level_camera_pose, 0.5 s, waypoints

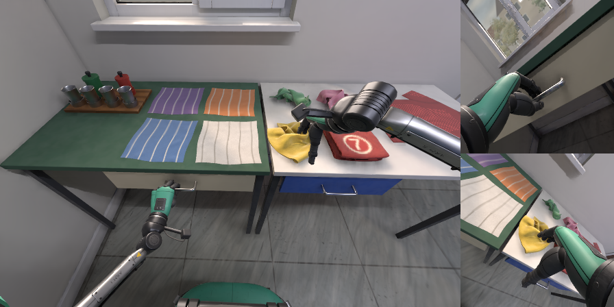R 216 367 357, 0 100 0, 4 0 100, 96, tips 15 -12 123, 21 106 124, 4 106 125, -13 107 122, -28 104 102. L -216 624 355, 2 71 70, -2 70 -71, 6, tips 15 -39 125, 24 -60 126, 6 -60 126, -10 -40 66, -21 -39 60. Base. Camera 1309, 0 75 66, 100 0 0
R554592339500600500504500600096t500500500i500500500m500500500r500500500l500500500 L446656339502571570498570429006t500500500i500500500m500500500r500500500l500500500 B500500500

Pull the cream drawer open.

L446656339502571571498571429000t504467482i497518493m499518491r500500496l501500497
